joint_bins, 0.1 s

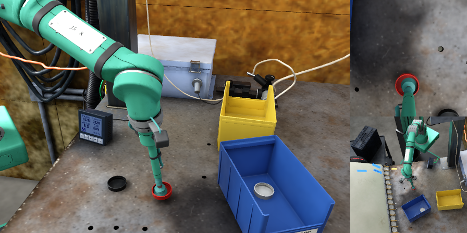R joints 63 30 16 67 -151 -74 48, 396 -571 919, 14 -1 -99, -99 5 -14, 0. Torso joints 503. Camera 90 -1052 1473, 50 70 -51, 82 -58 1

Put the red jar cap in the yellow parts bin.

125 120 130 133 128 137 123 0 128
